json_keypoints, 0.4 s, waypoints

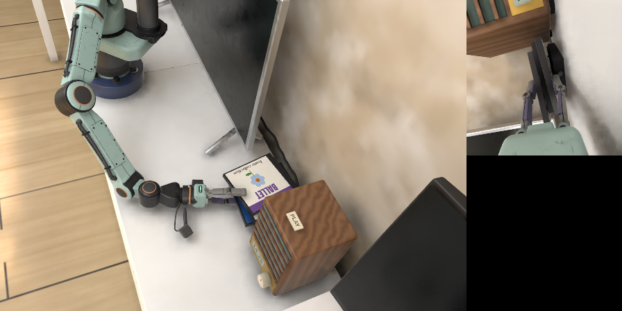R 231 481 42, -43 90 -2, 3 -1 -100, 28. Camera 722 574 850, -59 -15 -80, -39 92 12
{"arm": {"points": [282.5, 372.5, 44.7, 230.3, 481.1, 66.4, 231.6, 480.6, 18.0]}}

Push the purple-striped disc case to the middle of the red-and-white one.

{"arm": {"points": [283.3, 373.5, 44.7, 231.2, 482.0, 61.1, 232.2, 481.6, 23.2]}}
